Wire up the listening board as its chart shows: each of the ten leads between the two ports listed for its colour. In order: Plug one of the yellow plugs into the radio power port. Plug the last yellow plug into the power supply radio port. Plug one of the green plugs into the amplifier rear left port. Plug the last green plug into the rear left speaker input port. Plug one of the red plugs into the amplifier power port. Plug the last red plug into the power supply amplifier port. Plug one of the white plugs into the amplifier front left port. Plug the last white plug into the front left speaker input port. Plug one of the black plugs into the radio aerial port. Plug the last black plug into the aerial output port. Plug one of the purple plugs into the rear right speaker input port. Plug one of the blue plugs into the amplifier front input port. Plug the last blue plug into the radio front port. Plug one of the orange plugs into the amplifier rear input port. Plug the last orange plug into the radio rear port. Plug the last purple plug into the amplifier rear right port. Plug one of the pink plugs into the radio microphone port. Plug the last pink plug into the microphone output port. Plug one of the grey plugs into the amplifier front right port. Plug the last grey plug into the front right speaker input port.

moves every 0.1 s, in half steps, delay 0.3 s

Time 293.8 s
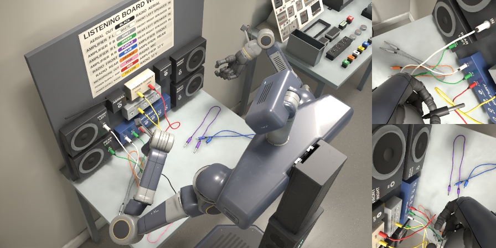C553 R534804545409510460504599516012t517527607i517566608m506543574r490540566l479539560e626826530 L477828477519554582557426535002t517466607i518445609m507455562r490457556l478458551e461818382

L446496557498486496500m500500501e490476548
L446510567500492498500e493482545
L454528572t502488494i503512492e499496544
L476552567t502487493i503514491e507512541
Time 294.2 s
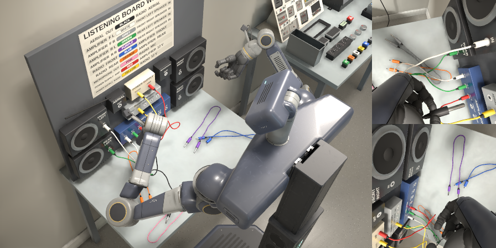C553 R534804545409510460504599516012t517527607i517566608m506543574r490540566l479539560e626826530 L469826485509555583545424547002t517466607i518445609m507455562r490457555l478458551e459815391

L497570557t502485492i503515490e514526535
L515568542t502483491i504517489e515528528
L523556527t503481489i504518487e513522521
L518532512i504519486e507514511
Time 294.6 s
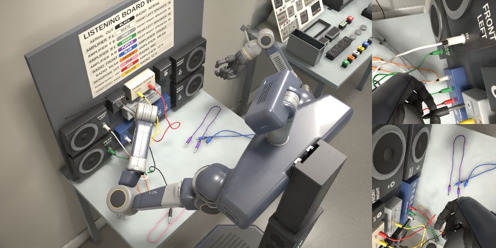C553 R534804545409510460504599516012t517527607i517566608m506543574r490540566l479539560e626826530 L461834501507556583543423548002t517466607i518445609m507455563r490457555l478458550e458813401

Lt502482490i504517488
Lt502487493i503514491m500500499
Lt501490495i502510493
hold
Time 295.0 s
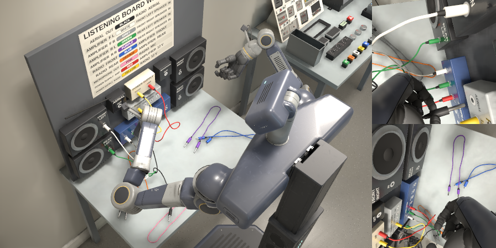C553 R534804545409510460504599516012t517527607i517566608m506543574r490540566l479539560e626826530 L464844506507555583543423548001t517466607i518445609m507455563r490457555l478458550e461818405

hold
L494500501498500498500
L489502505496498497500
L487500510
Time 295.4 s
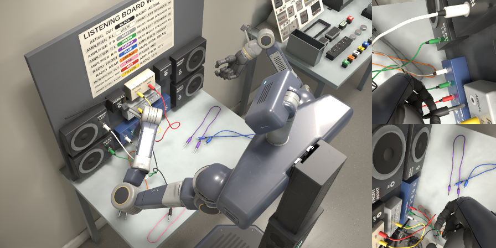C553 R534804545409510460504599516012t517527607i517566608m506543574r490540566l479539560e626826530 L464844506507555583543423547002t517466607i518444609m507455562r490457555l478458550e461818405

L489500509
L491498507
L491498507
L485498512500500500500
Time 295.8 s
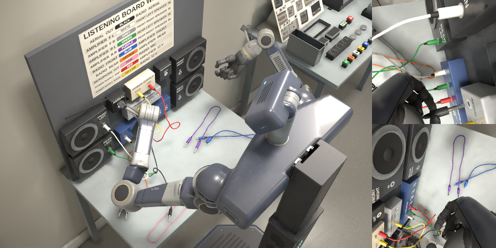C553 R534804545409510460504599516012t517527607i517566608m506543574r490540566l479539560e626826530 L461845508507557582541424549002t517466607i518444609m507455562r490457555l478458550e461817408

L482498516
L484498514
L484496514t502489495i502512493m500500501
L484496514t503488494i503513492
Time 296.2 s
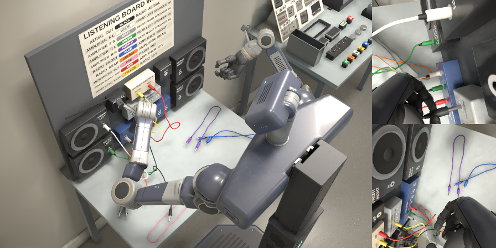C553 R534804545409510460504599516012t517527607i517566608m506543574r490540566l479539560e626826530 L458845511508557582541424550002t516466607i518444609m507455562r490457555l478458550e461816410

L485494512t503486493i501515491
L486494514t505484492i500517489
L488496514t505483490i504518487e499488510
L486496514t505481489i505520486e497486510
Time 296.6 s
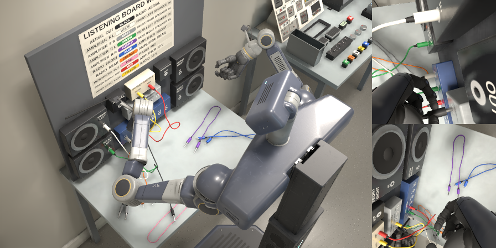C553 R534804544409510460504599516012t517527607i517566608m506543574r490540566l479539560e626826530 L456844513507557582541424550001t515466606i520444609m507455563r490457555l478458550e461815411

L484496514
hold
hold
hold
